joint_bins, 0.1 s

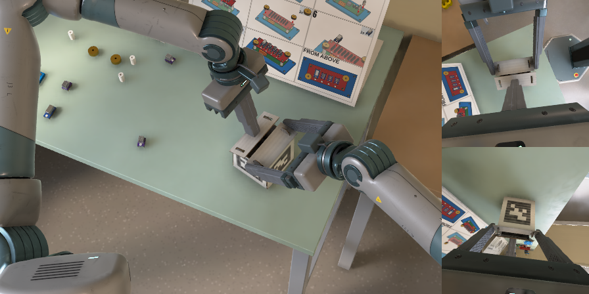R joints 91 34 -93 111 -76 39 -20, 559 70 94, 1 77 -64, -100 1 0, 113. L joints 118 37 -114 110 115 -63 153, 561 120 111, 0 -25 -97, -100 1 0, 0. Torso joints 560. Base. Camera 53 -283 1284, 33 32 -89, 62 -79 -5

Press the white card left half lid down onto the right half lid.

128 128 128 128 128 128 128 220 129 124 127 128 127 126 131 0 128 128 128 128
